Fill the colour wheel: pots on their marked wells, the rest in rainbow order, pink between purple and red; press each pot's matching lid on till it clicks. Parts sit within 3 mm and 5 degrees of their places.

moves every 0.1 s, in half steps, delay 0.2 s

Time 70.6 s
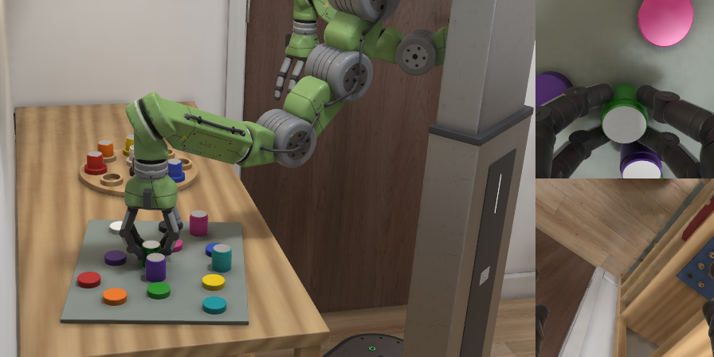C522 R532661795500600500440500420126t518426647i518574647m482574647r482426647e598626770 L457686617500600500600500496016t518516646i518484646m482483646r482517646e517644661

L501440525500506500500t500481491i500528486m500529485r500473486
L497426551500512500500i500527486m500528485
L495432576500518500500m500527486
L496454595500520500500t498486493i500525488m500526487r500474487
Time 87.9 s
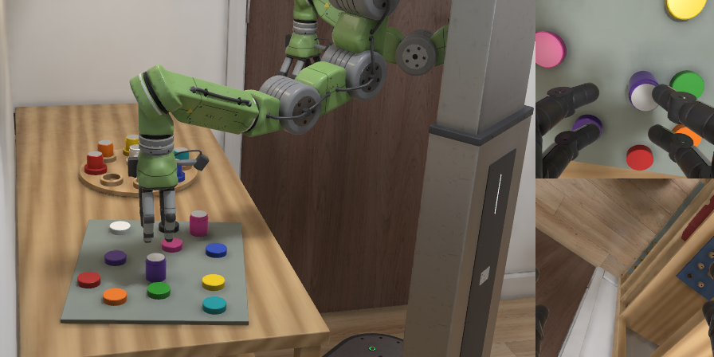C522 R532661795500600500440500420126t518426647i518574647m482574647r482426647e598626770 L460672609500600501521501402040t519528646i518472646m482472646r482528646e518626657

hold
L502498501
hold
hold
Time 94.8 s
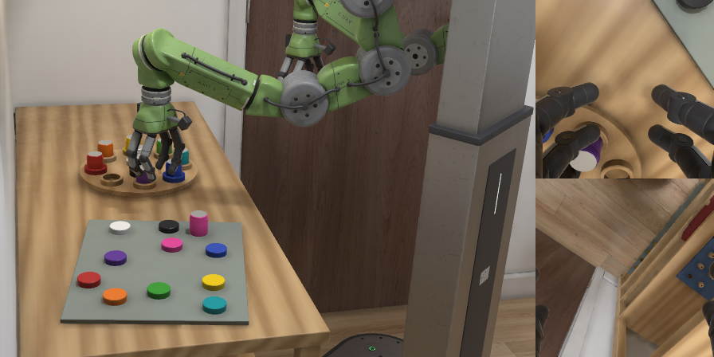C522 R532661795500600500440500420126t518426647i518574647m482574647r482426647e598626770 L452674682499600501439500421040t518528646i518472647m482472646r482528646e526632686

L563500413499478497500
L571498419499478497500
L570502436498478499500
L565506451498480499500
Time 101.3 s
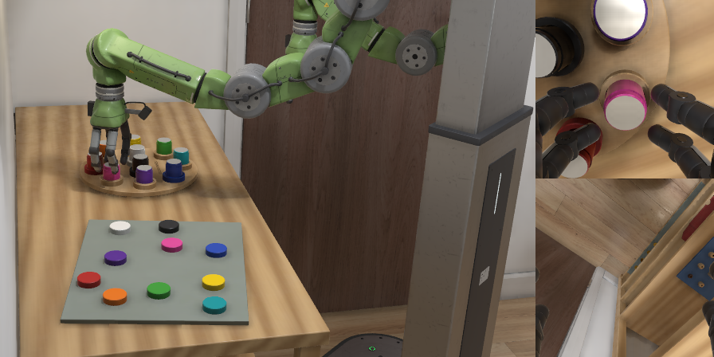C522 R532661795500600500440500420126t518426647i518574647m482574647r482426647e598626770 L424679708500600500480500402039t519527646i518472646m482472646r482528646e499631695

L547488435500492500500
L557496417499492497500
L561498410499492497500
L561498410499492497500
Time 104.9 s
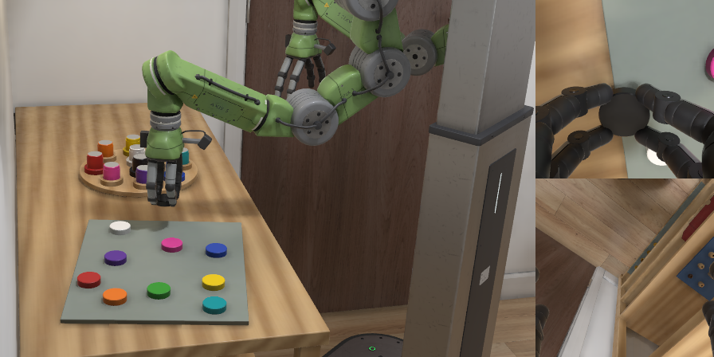C522 R532661795500600500440500420126t518426647i518574647m482574647r482426647e598626770 L457677664500600500489500401017t519515645i518483645m482483645r482516645e529639681

L467498605502530501500
L467500605502530501500
L467496605502530501500
L467496607502530501500
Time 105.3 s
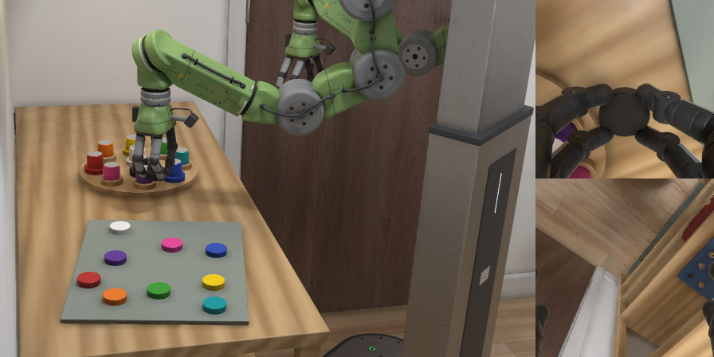C522 R532661795500600500440500420126t518426647i518574647m482574647r482426647e598626770 L450674686500600500467500406017t519515645i518483645m482483645r482516645e524636686

L467496605502532501500
L469498599502532501500
L474502584502528501500
L482508559501524503500
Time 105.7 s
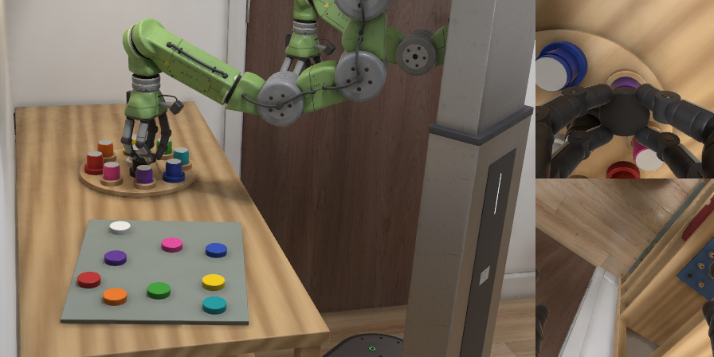C522 R532661795500600500440500420126t518426647i518574647m482574647r482426647e598626770 L444674706501600500449500414017t519515645i518483645m482483645r482516645e515634694

L489512534501516503500
L497514516501508503500
L501510504
L503506499
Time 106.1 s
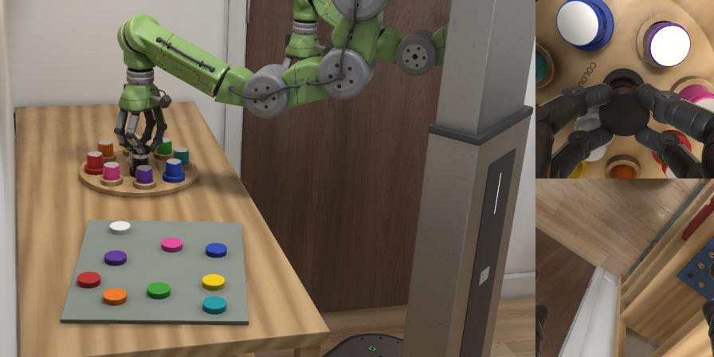C522 R532661795500600500440500420126t518426647i518574647m482574647r482426647e598626770 L438676722501600499433500426017t519515645i518483645m482483645r482516645e510633700

L501502498502500501500
L501498498
hold
hold
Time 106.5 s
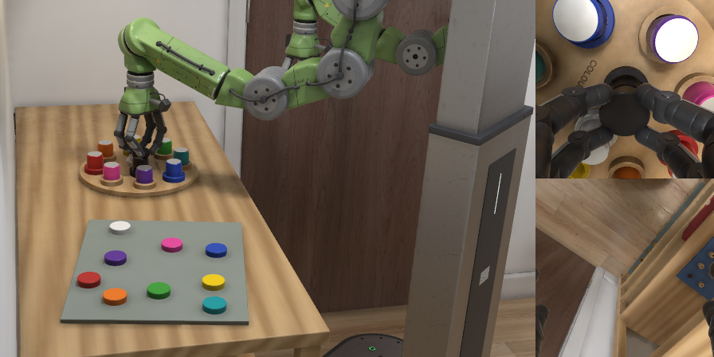C522 R532661795500600500440500420126t518426647i518574647m482574647r482426647e598626770 L438678723500600500432500427017t519515645i518483645m482483645r482516645e510634700

hold
L501504498
L501512498
L501520498
L503522499
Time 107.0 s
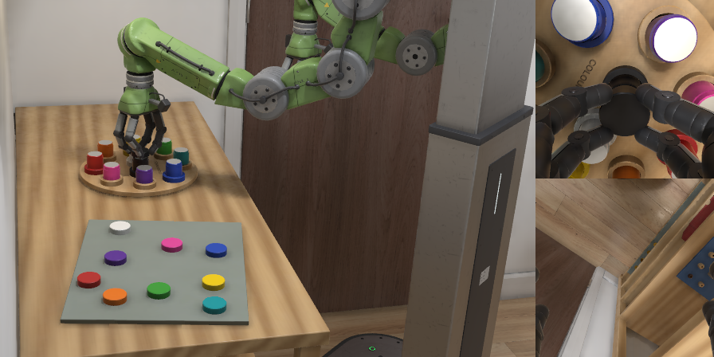C522 R532661795500600500440500420126t518426647i518574647m482574647r482426647e598626770 L438678723500600500432500427016t519515645i518483645m482483645r482516645e510634700

L502518501
hold
hold
L501516498
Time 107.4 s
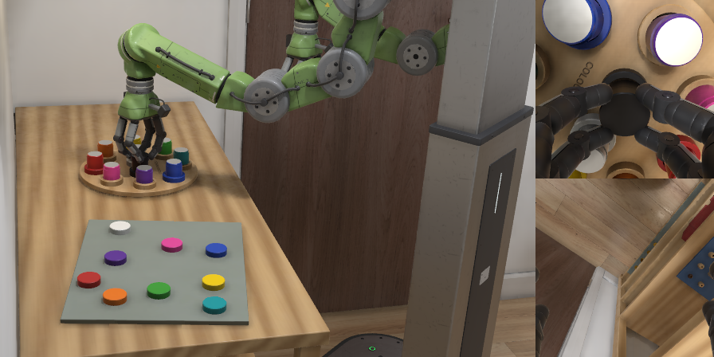C522 R532661795499600500440500420126t518426647i518574647m482574647r482426647e598626770 L438680722500600501432500427017t520515645i518483645m482483645r482516645e510636700

hold
L501514498t499489495i500519492m500518493r500481492
L502506501t500498499i500504499m500503499r500497499
L502500501t500501500i500499500m500499500r500501500
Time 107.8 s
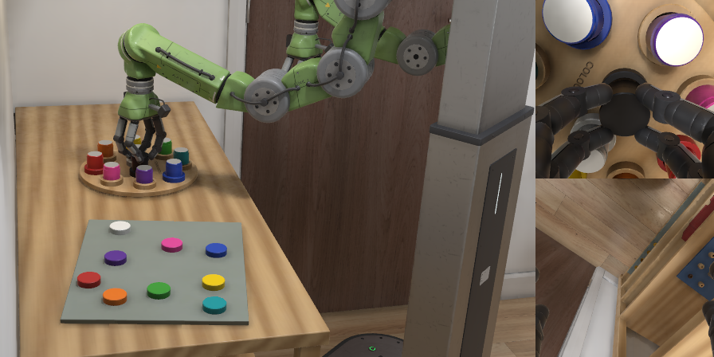C522 R532661795499600500440500420126t518426647i518574647m482574647r482426647e598627770 L438680722500600501432500427017t520515645i518483645m482483645r482516645e510636699

L502498501t500501500i500498500m500498500r500501500
L503498499t500502500i500498500m500498500r500501500
Lt500502500i500498500m500498500r500502500
L502490501t499509500i500492500m500492500r500509500
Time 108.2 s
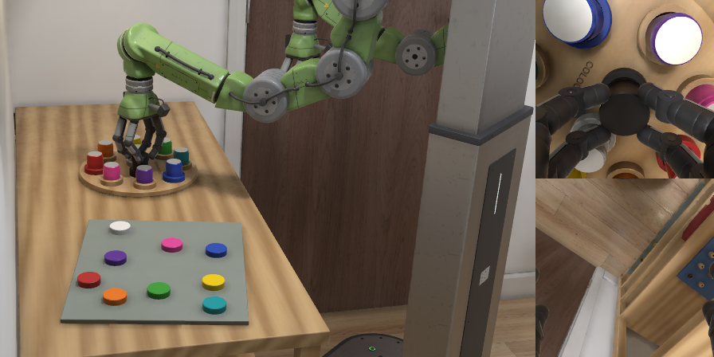C522 R532661795500600500440500420126t518426647i518574647m482574647r482426647e598626770 L438680722500600500432500427021t520517645i518481645m482481645r482518646e510635700

L504470501t499513501i500489501m500488501r500513501
L504452495500498500500t499510501m500490501r500510501
L503450478500494500500t499504501i500496501m500495501r500504501
L502458453500490500500
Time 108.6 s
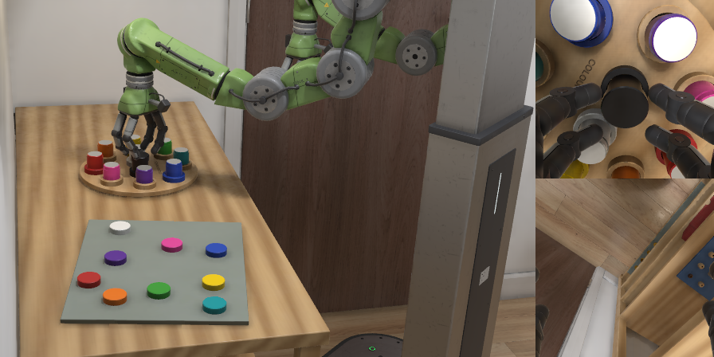C522 R532661795500600500440500420126t518426647i518574647m482574647r482426647e598626770 L438676723500600501432500427039t519528646i518472646m482472646r482528646e510634700

L501474423500486500500m500501500
L500490399501484498500
L501498389499482497500
L501500387498482499500
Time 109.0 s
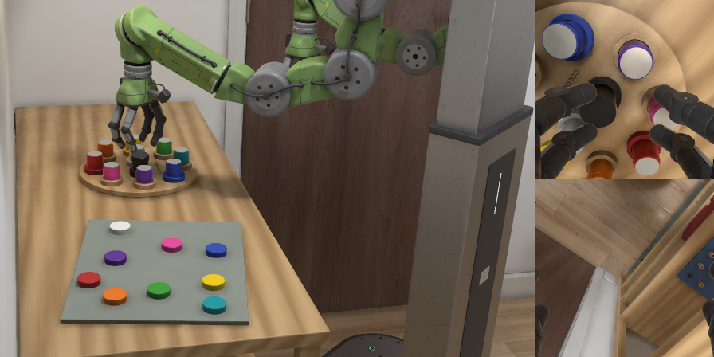C522 R532661795500600500440500420126t518426647i518574647m482574647r482426647e598626770 L438669710499600501438500421043t518529646i518470647m482470646r482530647e510631696

L501498387498484499500
Re498502499 L501498389500484500500e502486461
L503500390500482500500
L502502392497482501500
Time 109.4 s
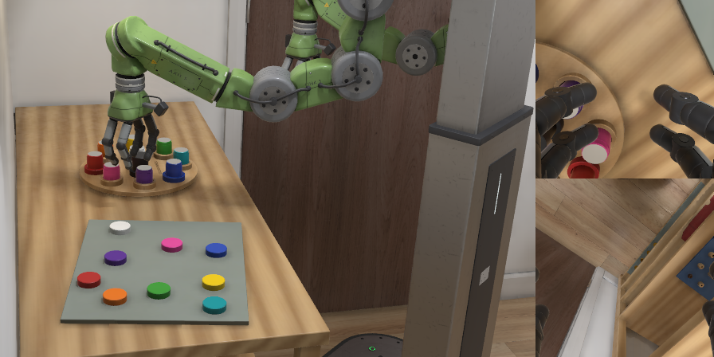C522 R532661795500600500440500420126t518426647i518574647m482574647r482426647e598626770 L437669687500600501448501414043t518529646i518470647m482470646r482530647e511630687

L500506393497484501500
L499520401498484499500
L501542415498484499500
L503554436497486501500
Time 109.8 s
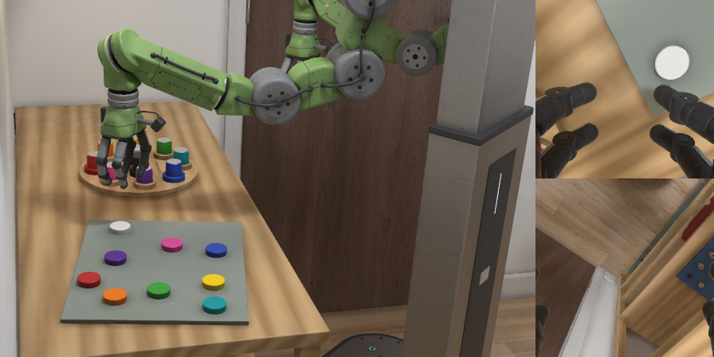C522 R532661795500600500440500420126t518426647i518574647m482574647r482426647e598626770 L437671664500600501459501409043t518529646i518470647m482470646r482530647e511629679

L503544463499490502500
L502524486
L501508498
L502502501497500501500
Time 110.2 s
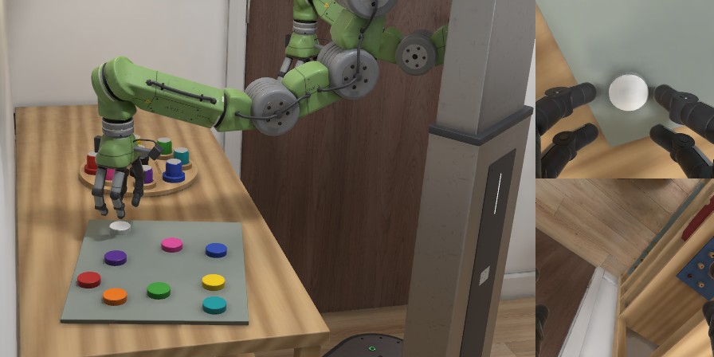C522 R532661795500600500440500420126t518426647i518574647m482574647r482426647e598626770 L437680652501600501468501405043t518529646i518470647m482470646r482530647e510633674

hold
hold
L504516499e498518499
L504534499t500498500i500502500m500502500r500498500e502524501
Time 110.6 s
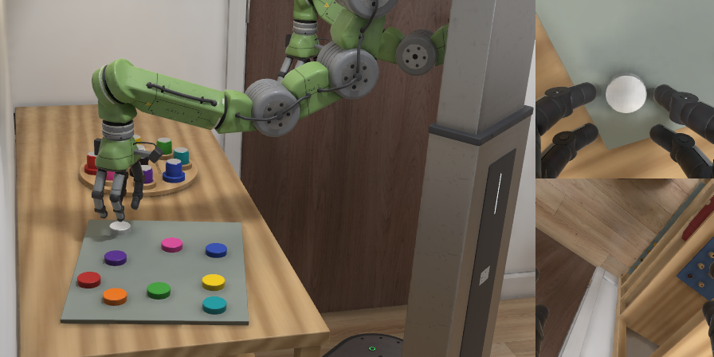C522 R532661795500600500440500420126t518426647i518574647m482574647r482426647e598626770 L437681652500600500468500405043t518529646i518470647m482470646r482530647e510633674

L504540499t500497500i500506499m500505500r500494499
R502498501 L502534501t500499500i500502500m500501500r500497500
L503526499t500494500i500506500m500506500r500493500
L502514501t500489500i500510500m500510500r500490500
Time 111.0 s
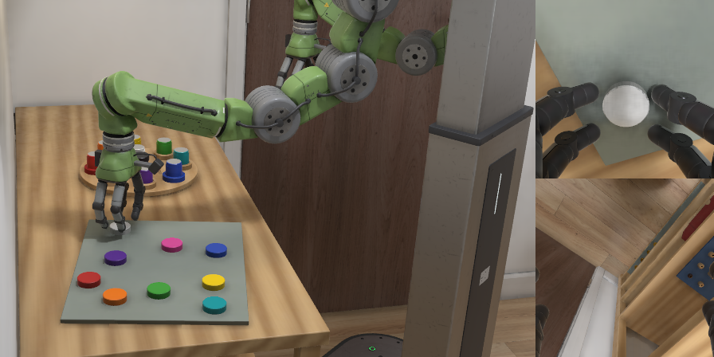C522 R532661795500600500440500420126t518426647i518574647m482574647r482426647e598626770 L437688651500600500468500405038t518527646i518473646m482473646r482526646e510637674

Lt500489500i500512500m500511500r500489500
L504506501t500498499i500505499m500504499r500495499
Lt500491496i500516494m500515494r500484494
Lt500482491i500527487m500527487r500473487
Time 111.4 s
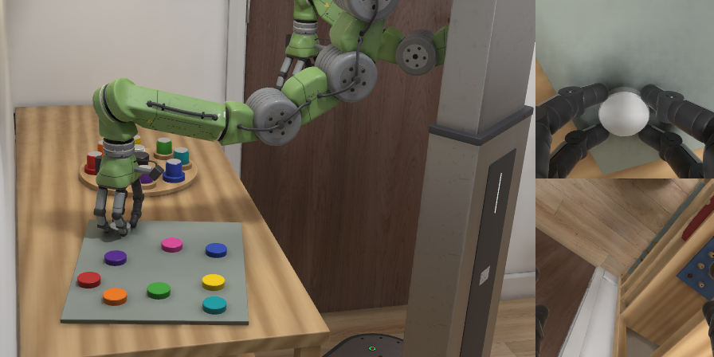C522 R532661795500600500440500420126t518426647i518574647m482574647r482426647e598626770 L437690652500600500468500405023t518519647i518480647m482480647r482519647e511638674

L502500501t500478490i500531484m500530485r500469484
L504480499i500530485
L503454503
L503426518500504500500
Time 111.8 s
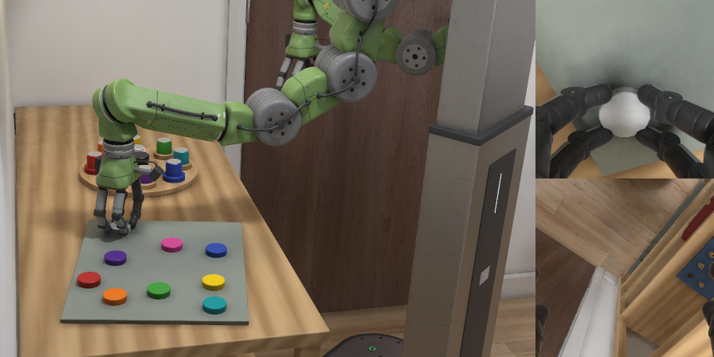C522 R532661795500600500440500420126t518426647i518574647m482574647r482426647e598626770 L437690651500600500468500405018t519516645i518483645m482483645r482517645e511638674

L502418540500510500500
L499432571500514500500
L496456599501516498500
L495476616501518498500
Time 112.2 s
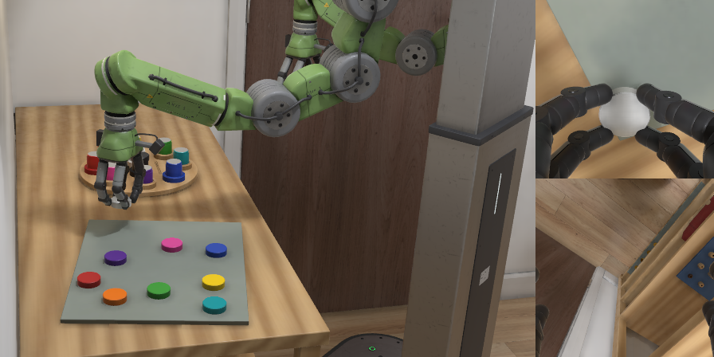C522 R532661795500600500440500420126t518426647i518574647m482574647r482426647e598626770 L437676657499600500464500407017t519516645i518483645m482483645r482517645e510634675

L497490618501518498500
L499498617500518500500
L501500618502516501500
L502498616502516501500
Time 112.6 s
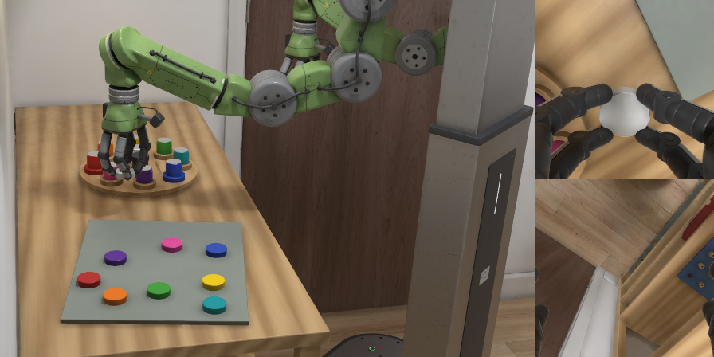C522 R532661795500600500440500420126t518426647i518574647m482574647r482426647e598626770 L436672681500600499452500412017t519516645i518483645m482483645r482517645e510632683

L500496615502518501500
L498498615502518501500
L497500612502518501500
L495498611502516501500
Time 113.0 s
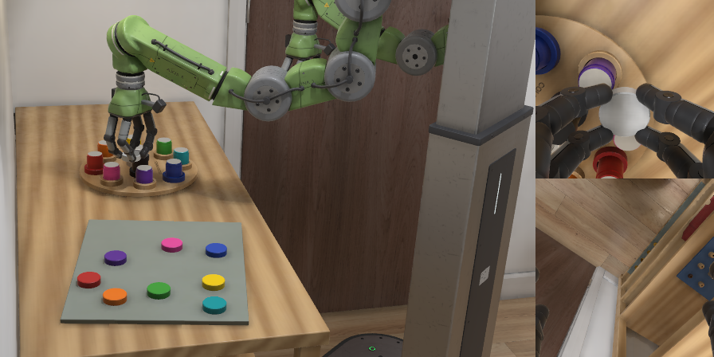C522 R532661795500600500440500420126t518426647i518574647m482574647r482426647e598626770 L435672705500600500441500419017t519516645i518483645m482483645r482517645e509632692

L495498610502516501500
L497498597502516501500
L499498579502516501500
L500508548502512501500
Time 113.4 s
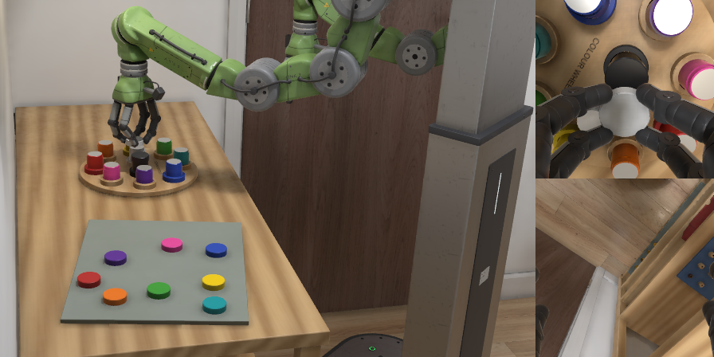C522 R532661795500600500440500420126t518426647i518574647m482574647r482426647e598626770 L434672726500600500433500426017t520516645i518483645m482483645r482517645e505630702

L502518520t498483492i501529485m501528486r501470485
L503522503
L503518499
L503510499
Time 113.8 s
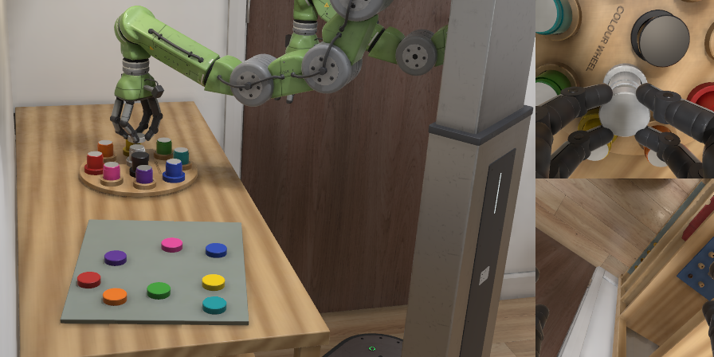C522 R532661795500600500440500420126t518426647i518574647m482574647r482426647e598626770 L434675738501600500427501432017t519516645i518483645m482483645r482516645e503630707

hold
hold
L503502497i501529486m501528486r501471485
L504508495i501529486m501528486r501471485
L504514495i501529485m501528486r501471485
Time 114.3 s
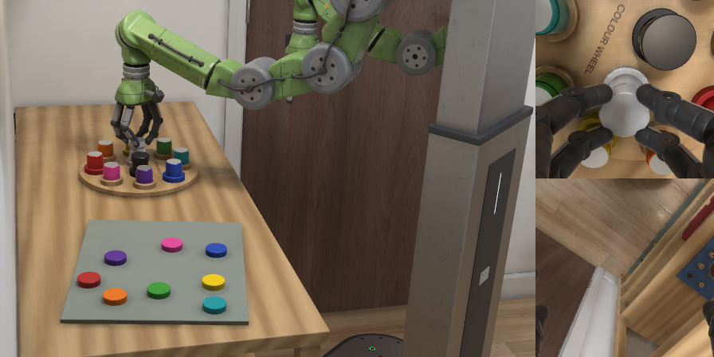C522 R532661795500600500440500420126t518426647i518574647m482574647r482426647e598626770 L434677738500600501427501431017t519516645i518483645m482483645r482516645e504631707

L503518499i501529485m501528486r501470485
L501522498i501529486m501528486r501470485
L501520498i501529486m501528486r501470485
L503520497i501529486m501528486r501470485
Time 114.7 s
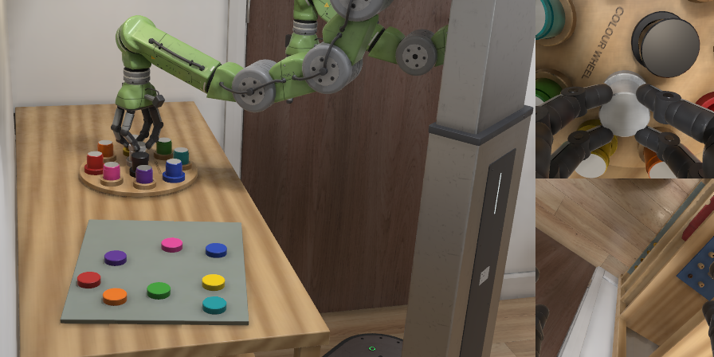C522 R532661795500600500440500420126t518426647i518574647m482574647r482426647e598626770 L434680737500600501427501431017t519516645i518483645m482483645r482516645e504633707

Li501529486m501528486r501470485
Li501529486m501528486r501470485
hold
Lt499486494i500523490m500522490r500477489
